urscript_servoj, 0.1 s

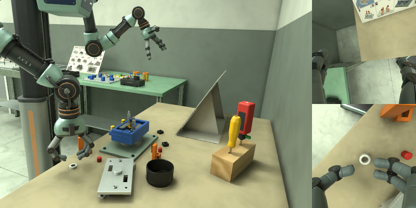R joints -51 38 105 30 -52 -9, 123 -403 33, 0 0 -100, 93 36 0, 30, tips 0 -24 129, 12 23 130, -12 23 130. L joints 1 10 133 10 -106 53, 462 260 340, 47 0 -88, -62 -71 -33, 126, tips 0 75 145, 12 -74 147, -12 -74 147. Torso joints 937. Base. Camera 298 -1071 418, 12 95 -28, 99 -12 5
servoj([-0.8842, 0.6625, 1.8286, 0.5232, -0.9041, -0.1637]) # right
rq_move(193) # right
set_thumb([0.000, -0.024, 0.129]) # right
set_index([0.012, 0.023, 0.130]) # right
set_middle([-0.012, 0.023, 0.130]) # right
servoj([0.0127, 0.1820, 2.3296, 0.1685, -1.8417, 0.9204]) # left
rq_move(0) # left
set_thumb([0.000, 0.075, 0.145]) # left
set_index([0.012, -0.074, 0.147]) # left
set_middle([-0.012, -0.074, 0.147]) # left
set_torso([0.937])
set_base([0.000, 0.000, 0.0000])

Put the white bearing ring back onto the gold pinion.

servoj([-0.8743, 0.6470, 1.8185, 0.5159, -0.9077, -0.1745]) # right
set_base([0.000, 0.000, -0.0004])
